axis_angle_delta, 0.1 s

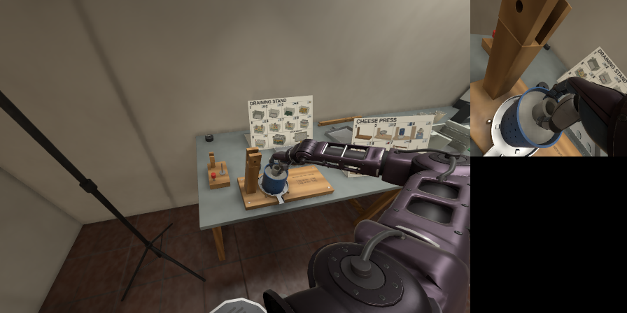R 435 -429 142, 2 0 -100, 100 -7 2, 29, tips 13 19 104, 20 59 105, 5 61 105, -8 36 47, -18 35 42. Base. Head -30 42. Camera 122 -45 636, 64 -37 -67, -50 -87 0

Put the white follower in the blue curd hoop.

position: -0.1 -0.1 -0.1; rotation: -0.56 0.17 -0.81 0.1; gripper: 2.8; thumb: 0.0 -0.1 0.0; index: 0.0 0.1 0.0; middle: 0.0 0.1 0.0; ring: 0.0 -0.1 0.0; little: 0.0 0.0 0.0
base: 0.0 0.0 0.0
